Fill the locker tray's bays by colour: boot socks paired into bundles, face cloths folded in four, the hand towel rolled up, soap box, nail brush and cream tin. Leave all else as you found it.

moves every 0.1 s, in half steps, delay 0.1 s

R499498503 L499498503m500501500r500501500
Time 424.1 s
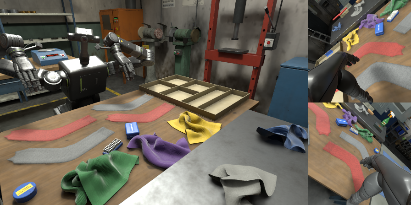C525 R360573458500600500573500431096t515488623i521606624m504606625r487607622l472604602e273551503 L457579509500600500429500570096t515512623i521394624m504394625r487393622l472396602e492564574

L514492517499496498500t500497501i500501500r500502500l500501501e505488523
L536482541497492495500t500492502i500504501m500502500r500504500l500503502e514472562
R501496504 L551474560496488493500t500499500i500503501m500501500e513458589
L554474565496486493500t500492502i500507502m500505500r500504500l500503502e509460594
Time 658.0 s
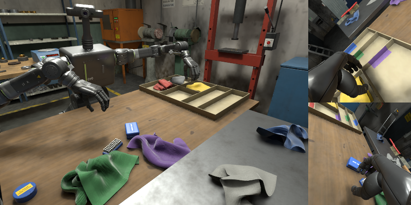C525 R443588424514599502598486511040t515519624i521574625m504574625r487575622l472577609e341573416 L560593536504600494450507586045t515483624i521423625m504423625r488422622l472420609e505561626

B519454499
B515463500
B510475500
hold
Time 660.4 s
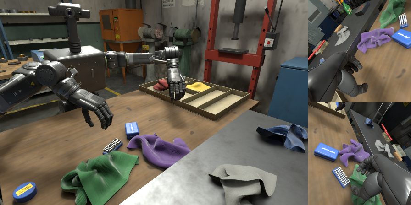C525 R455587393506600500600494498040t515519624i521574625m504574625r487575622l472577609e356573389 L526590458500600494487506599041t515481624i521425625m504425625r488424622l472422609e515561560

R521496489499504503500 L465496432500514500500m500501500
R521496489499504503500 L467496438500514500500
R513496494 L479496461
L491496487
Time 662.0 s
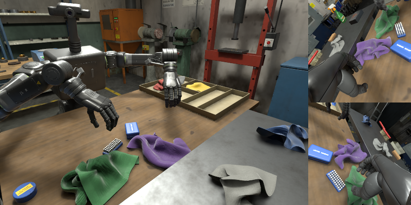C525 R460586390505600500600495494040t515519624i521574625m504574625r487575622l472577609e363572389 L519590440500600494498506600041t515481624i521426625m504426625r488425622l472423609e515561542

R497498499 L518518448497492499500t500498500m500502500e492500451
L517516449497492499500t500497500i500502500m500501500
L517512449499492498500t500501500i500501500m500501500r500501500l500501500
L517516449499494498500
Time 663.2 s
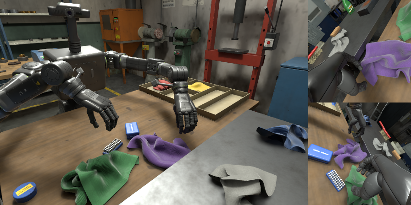C525 R460586390505600500600495494040t515519624i521574625m504574625r487575622l472577609e362572389 L530604408500600493484507598032t515476624i521430625m504429625r488428622l472426609e505565510

L502538484504500499500
L500524493
hold
hold
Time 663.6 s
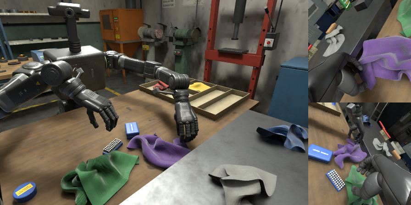C525 R460586390505600500600495494040t515519624i521574625m504574625r487575622l472577609e362572389 L531611404500600496484504599033t515477624i521429625m504429625r488428622l472426609e501567503

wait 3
L499496503
hold
L498496504
hold
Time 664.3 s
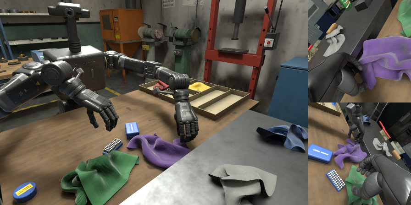C525 R460586390505600500600495494040t515519624i521574625m504574625r487575622l472577609e362572389 L531611405501600496484504599033t515477624i521429625m504429625r488428622l472426609e501567503

hold
L496518505
L493538504
L495536503
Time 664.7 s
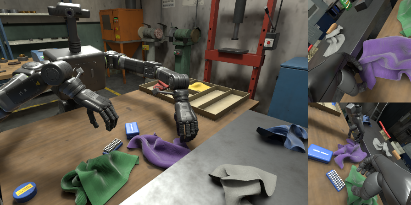C525 R460586390505600500600495494040t515519624i521574625m504574625r487575622l472577609e362572389 L531612405501600496484504599033t515477624i521429625m504429625r488428622l472426609e501568504

L498518501
L498508501
L499510503t500498500i500501500m500503500r500503500l501503500
Lt500496500m500501500r500506500l501506500
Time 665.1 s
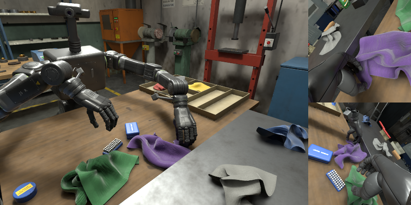C525 R460586390505600500600495494040t515519624i521574625m504574625r487575622l472577609e362572389 L530617405501600496484504599033t515477624i521431625m504429625r488428622l472426609e501571504

Lt501487497i500505499m500503499
L499508503t502477493i500511497m500506498r500504500l500505500
L501508502t503473490i500515496m500508497r500503500
L499506503t502480492m500507498l500502500
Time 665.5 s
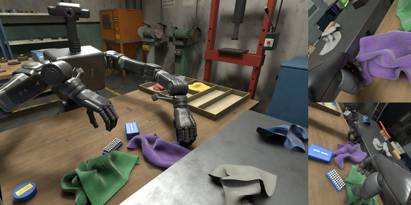C525 R460586390505600500600495494040t515519624i521574625m504574625r487575622l472577609e362572389 L530618404501600495484505599017t516465622i521435624m504432624r488434622l473432609e500571504

L501504504500500500500t501486495i499511498m500505499r500503500l500503500
L501504504i499511497m500504500r500503500l500503500
Lt501487495i499512497m500504500r500504500l500504500
L499504503t502485493i500513496m500504499r500504500l500504500
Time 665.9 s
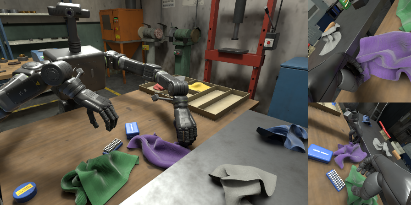C525 R460586390505600500600495494040t515519624i521574625m504574625r487575622l472577609e362572389 L530618404501600494484506598002t516456620i521439624m504440623r488438622l473436609e500571503

Li500514496m500504499
L501504504502498499500t502484493m500505499r500503500l500503500
Li499514495
L499506503t502483492i499515495r500502500l500502500
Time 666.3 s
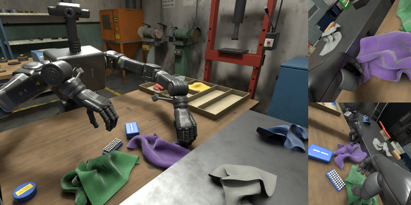C525 R460586390505600500600495494040t515519624i521574625m504574625r487575622l472577609e362572389 L530618403501600495483505598000t517456620i522440624m504442623r488442622l472440609e500571503

L499506503500500500500t502482492m501504499r500502500l500502500
Le499498498
Li498516495m500505499r500502500
Lt501481491m500505498l500502500
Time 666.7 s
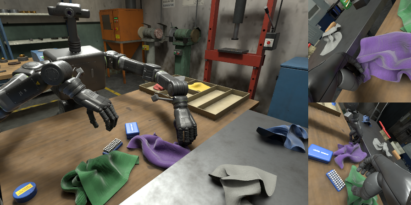C525 R460586390505600500600495494040t515519624i521574625m504574625r487575622l472577609e362572389 L530618403501600494483506598000t517456621i522440624m504443623r488444622l472442609e500571503

Li498517494
Lt502480490i499517494m500506498r500502500l500502500
Lt502479490
hold
L499508506i499518494l500501500
L499506506t502478489i498518493m501506497r500501500
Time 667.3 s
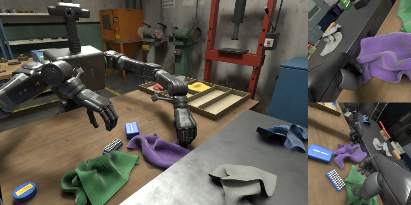C525 R460586390505600500600495494040t515519624i521574625m504574625r487575622l472577609e362572389 L530617403501600494483506598000t517456622i522441625m503445624r488447622l472445609e500570503

L499498510l500502500
L500486512t502477489i498519493r500502500
L504476517
L503470519
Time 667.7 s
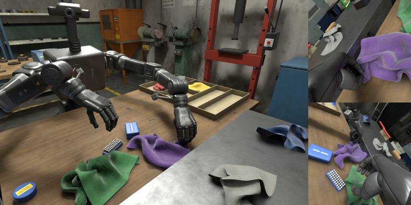C525 R460586390505600500600495494040t515519624i521574625m504574625r487575622l472577609e362572389 L531616404501600495483506598000t516456622i520441626m504445624r488448622l472447609e501570504

L506470524497504499500m500506497
L507472526497508499500i499520492m500507498l500501500
L509474532496508501500t502477489
L510474537496508501500t502477488r500501500
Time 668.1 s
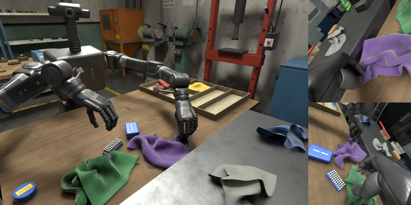C525 R460586390505600500600495494040t515519624i521574625m504574625r487575622l472577609e362572389 L532610408501600493486507599000t517456622i521441626m503446624r488449622l472447609e504568509

L512476540496508501500t502476488m501507497l500501500
L511476538496510501500i498521492
L511478538496510501500r500501500
L511478538496508501500
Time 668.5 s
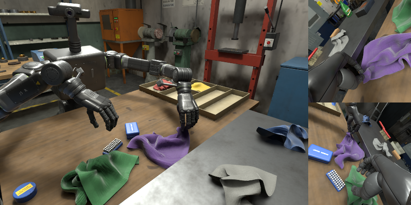C525 R460586390505600500600495494040t515519624i521574625m504574625r487575622l472577609e362572389 L535606416501599490492511599000t516456622i518441626m504447624r488450622l472448609e508568517

L511478538494508499500t504476488i502522491l500501500e514496536
R499498503 L510478534494508499500r500501500e511494531
L505486523
L501494509
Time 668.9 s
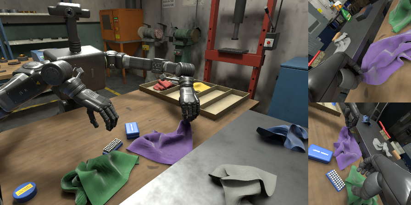C525 R460586390505600500600495494040t515519624i521574625m504574625r487575622l472577609e362572389 L537601422501599486498514599000t515455622i516441626m503447624r488451622l472449609e511567525

Lt504475488
hold
Lm501507497
hold
Lt504476487
hold
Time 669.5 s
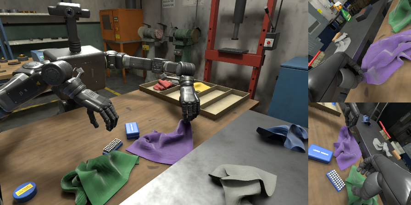C525 R460586390505600500600495494040t515519624i521574625m504574625r487575622l472577609e362572389 L537601423501599486498514599000t515455623i517440627m503447625r488451622l472449609e512567526

L499496503500502500500
R499498506 L504490517500504500500
R497496514500498500500 L509482532500508500500
R499496520500496500500 L514476543500510500500
R498494523499494498500 L515476545500510500500
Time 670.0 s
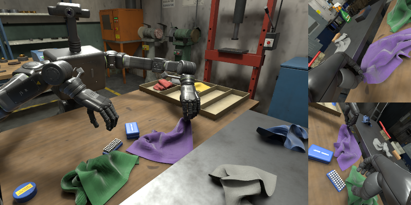C525 R460586391505600500600495494040t515519624i521574625m504574625r487575622l472577609e362572389 L538600426500599486501514599000t515455622i517440627m503447625r488451622l472449609e512567528

R499496520 L515476545500510500500
R496496517501496497500 L515476545500510500500
R498496516502496499500 L515474545501512502500
R498496516500496500500 L517476544501512502500
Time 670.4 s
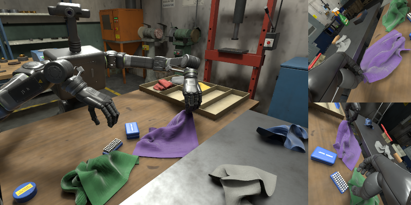C525 R460586394506600500600494497040t515519624i521574625m504574625r487575622l472577609e362572389 L541596434499599486508514599000t515455622i517440627m503447625r488451622l472449609e514566534

R499498517500496500500 L517474544500510500500
R498498518500496500500 L518476546500510500500
R498496518501496497500 L517476544500510500500
R498494518501496497500 L517478544500510500500
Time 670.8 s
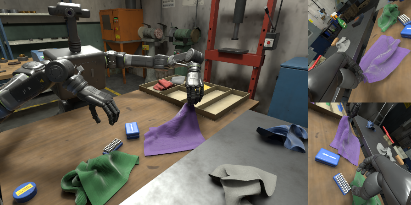C525 R460586398506600500600494501040t515519624i521574625m504574625r487575622l472577609e362572389 L545591444498599486516514598000t515455622i517440627m503447625r488451622l472449609e514565538

R496494517500496500500 L512478545500510500500e503486519
R498494518500496500500 L507478548501510502500
R498496518500496500500 L500480548501502502500
R498496518500496500500 L491482544500494500500
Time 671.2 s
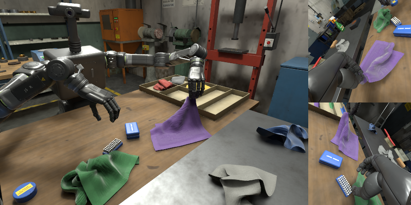C525 R459585401507600501600493504040t515519624i521574625m504574625r487575622l472577609e362573389 L548587453497599487523514596000t515455622i517440627m503447625r488451622l472449609e515563543

R496496517500496500500 L485486546500488500500
R498494518501496497500 L482488545500486500500
R498494518501496497500 L479488545500486500500
R496496517499496498500 L477488541500486500500
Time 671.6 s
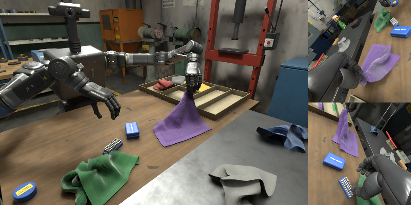C525 R459584405508600501599492506040t515519624i521574625m504574625r487575622l472577609e363573389 L546584463498599486516514598000t515455622i517440627m503447625r488451622l472449609e515563555

R496496517500496500500 L476488544500486500500
R496496517502496499500e502494499 L476488544501486502500
R498496518502496499500 L475490542501486502500
R496496517499496498500 L473494539500486500500
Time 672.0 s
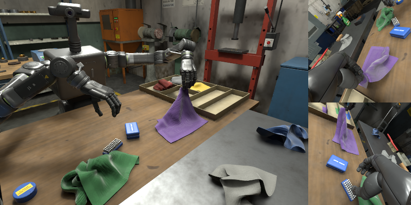C525 R459584409508600501599492509040t515519624i521574625m504574625r487575622l472577609e363572389 L541582472499599486506514599000t515455622i517440627m503447625r488451622l472449609e514563567

R498496511 L469498537500486500500
L465502537500488500500e483494551
L459508536500488500500e480494554
L455510534500488500500e479496552
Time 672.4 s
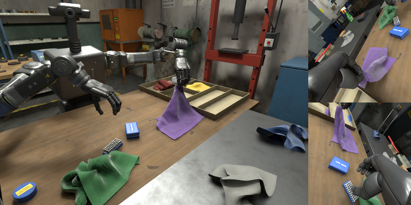C525 R459583411509600501599491511040t515519624i521574625m504574625r487575622l472577609e363572389 L535582480500599486496514599000t515455622i517441627m503447625r488451622l472449609e511563578

L454510532501488502500
L456512531501488502500
L456510531500488500500
L457512533500488500500
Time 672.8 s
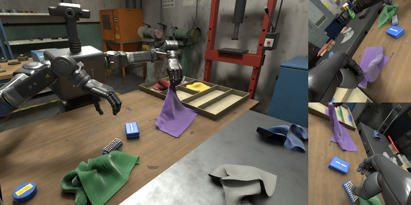C525 R459583411509600501599491511040t515519624i521574625m504574625r487575622l472577609e363572389 L527584487501599487488514598000t515455622i517441627m503447625r488451622l472449609e506562589

L457510533500488500500
L458510530500488500500
L458510530500490500500
L458512530501490502500
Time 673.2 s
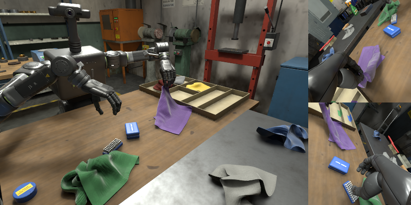C525 R459583411509600501599491511040t515519624i521574625m504574625r487575622l472577609e363572389 L518587493503599486479514597000t515455622i517441627m503447625r488451622l472449609e500562598

L469508522501492502500
L485500510500496500500
hold
hold
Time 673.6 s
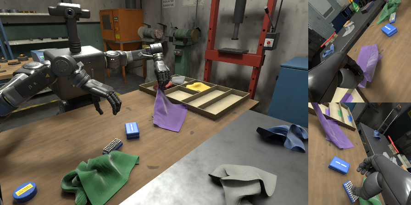C525 R459583411509600501599491511040t515519624i521574625m504574625r487575622l472577609e363572389 L512589498503599487474514595000t515455622i517441627m503447625r488451622l472449609e496561603

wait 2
L497498499
R496496501
L497498499
hold
L497496499
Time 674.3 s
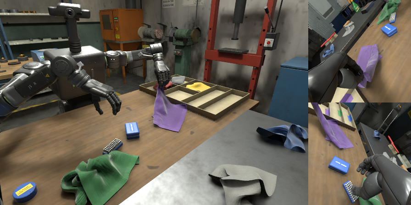C525 R459583411509600501599491511040t515519624i521574625m504574625r487575622l472577609e363572389 L512589498503599487474513596000t515455622i517441627m503447625r488451622l472449609e496561603

hold
R500500507 L503496498
R509500525501500502500 L517492489499502498500
R516502540501502502500t500501500 L531488482499504498500
R521500544 L536486479499506498500
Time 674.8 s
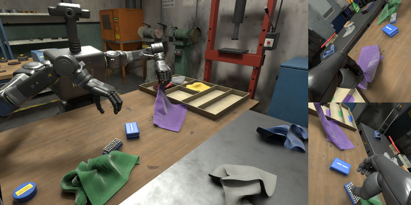C525 R460583413509600501599491511040t515519624i521574625m504574625r487575622l472577609e364572389 L513589497503599487474514596000t515455622i517441627m503447625r488451622l472449609e497561602

R523500542500502500500i500499500m500499500r500499500l500499500 L536486479500506500500
R521498544500502500500 L534484478499506498500
R521500544501502502500 L531486478499506498500
R521502544 L532486479499506498500
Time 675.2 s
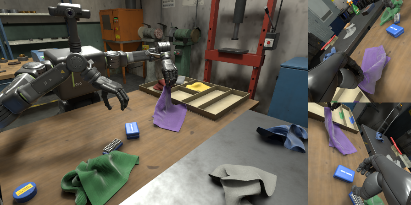C525 R465584423508600502599492509038t515520624i521573625m504574625r487574622l472576609e372572390 L523586491503599486479514597000t515455622i517441627m503447625r488451622l472449609e502562596

R523504542500504500500 L530490480
R526506543500506500500 L528492481499504498500
R527506542500506500500 L524494482499504498500e512496478
R529508541500506500500 L524496482500504500500
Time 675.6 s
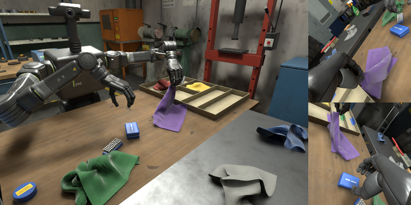C525 R471585432507600502600493506038t515520624i521573625m504573625r487574622l472576609e380572392 L529584487503599485483515597000t515455622i517441627m503447625r488451622l472449609e505563590

R528508539500506500500 L522498483500504500500
R529510541498506501500 L522502483502504499500
R530510538498506501500 L520500482501504497500
R528510539500506500500 L520498482499504498500
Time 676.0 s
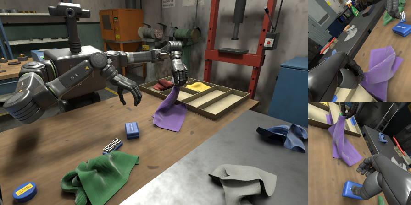C525 R478588441506600501600494502038t515520624i521573625m504573625r487574622l472576609e390571396 L535585484502599486486514598000t515455622i517440627m503447625r488451622l472449609e508563585

R529510541500506500500 L521498481
R532510541500506500500e542494525 L521498481500504500500
R532510539500506500500 L522498483
R530508535500506500500 L519498485500504500500
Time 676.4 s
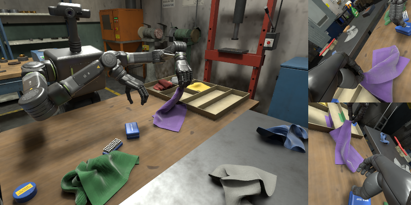C525 R484590448505600500600495498038t515520624i521573625m504573625r487574622l472576609e399571401 L539585480502599486488515598000t515455622i517440627m503447625r488451622l472449609e510563580

R530510535500506500500 L514500489
R530512531500506500500 L509498492499502498500
R529516529500506500500 L504496495
R531516525500506500500
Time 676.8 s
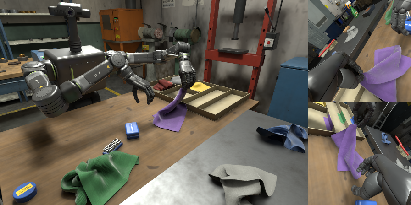C525 R491593456505600500600496493038t515520624i521573625m504573625r487574622l472576609e407571407 L543585478502599485490515598000t515455622i517440627m503447625r488451622l472449609e511564576

R530516524 L497496499
R530516521500504500500
R530516521500506500500
R530514521500506500500
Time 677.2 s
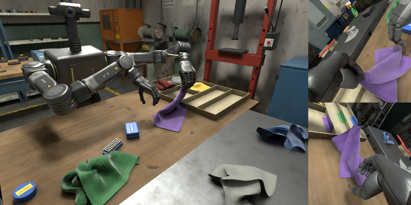C525 R498597461504600500599496490038t515520624i521573625m504573625r487574622l472576609e413572412 L543585477502599485490515598000t515455622i517440627m503447625r488451622l472449609e511564576

R525512520
R512504511500502500500
hold
R497496499
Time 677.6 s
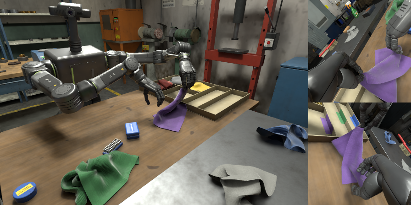C525 R503600464503600500599497487038t515520624i521573625m504573625r487574622l472576609e418573417 L543585478502599485490515598000t515455622i517440627m503447625r488451622l472449609e511564576

hold
R500504500t500501500i500499500r500499500l500499500
R508520505t501506499i500497499m500498499
R515534505t501500500i500499500m500499500r500498500l500498500e507512510
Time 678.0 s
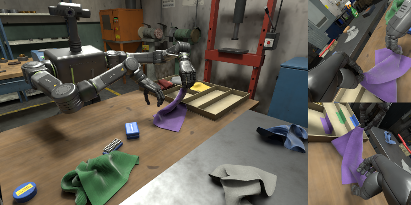C525 R503600464503600500599497487038t515520624i521573625m504573625r487574622l472576609e418573417 L543585477502599485490515598000t515455622i517440627m503447625r488451622l472449609e511564576

R518538505500502500500t500504500i500498500m500499500r500499500e509508511
R518536505t500499501i500500501r500499500e508500509
R516534506501502497500t500502500i500499500r500495500l500495500e507490507
R512534504t500499500m500499500r500499500l500499500e505484504
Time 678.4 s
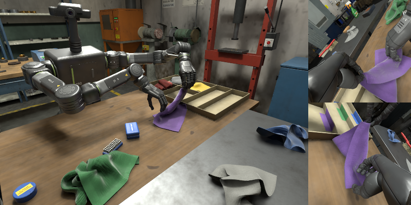C525 R508609465503600500599497486033t515523624i521571626m504572625r487572622l472574609e419574419 L543585477502599485490515598000t515455622i517440627m503447625r488451622l472449609e512564576

R506534501e503486501
R497530499e502490499
R496520498
R494512499
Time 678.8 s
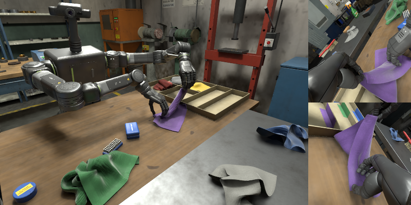C525 R509616465504600500599496486033t515522624i521570625m504571625r487571622l472573609e420571419 L543585478502599485490515598000t515455622i517440627m503447625r488451622l472449609e511564576

R496514501
R496514501t500503500i500498500m500497501r500498500l500498500
Rt500507499i500497499m500499500r500495500l500495500
Rt501517496i500492498m500497500
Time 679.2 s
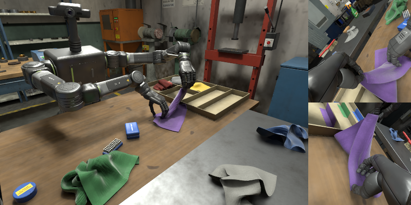C525 R509616466506600500599495486032t515523624i521570625m504571624r487571622l472573609e419572419 L543585478502599485490515598000t515455622i517440627m503447625r488451622l472449609e511564576

Rt502526492i500486497m500493499r500496500l500496500
R497510499t502525491i499486497m500492499r500497500
Rt502517493i499490497m500492499r500496500l501497500
R496510501501502502500t501509496i500493497m500492499r500495500l501496500
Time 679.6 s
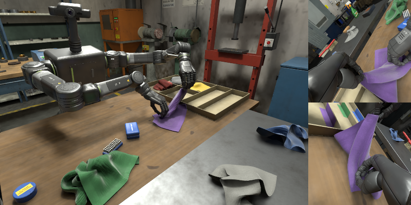C525 R510617465506600500599494486000t517548617i521557623m504566623r487565622l472567609e420572419 L543585477502599485490515598000t515455622i517440627m503447625r488451622l472449609e511564576

R494508499t498482507i501506502m500505502r500499500l500498500
R494508499t498486507i501503503r500497500l500496500
R496508498m500507503
R496508498500500500500t500499502i500498501r500495500l500495500
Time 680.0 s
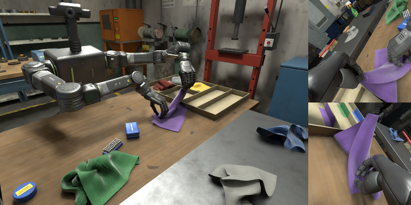C525 R510617465506600500599494485009t515538622i521561624m504565622r487562621l472564609e420572419 L543585477502599485490515598000t515455622i517440627m503447625r488451622l472449609e511564576

Rt501501500i500499499r500499500l500500499
R496508498t502513496i499492498m500501502r500499500l500500499
R499508498t503524490i499487495m500497501l500501500
Rt503526488i499486495m500496500
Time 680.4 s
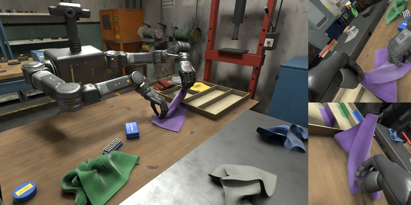C525 R510617465507600500599493486002t516543622i521556624m504564623r487560622l472561609e419572419 L543585477502599485490515598000t515455622i517440627m503447625r488451622l472449609e511564576

Ri499488495m500496500r500499500l500499501
Rr500499500
Rt500490505i500499501m500506503r500497500l500496500
Rt501492505i501498501r500496500l500494500
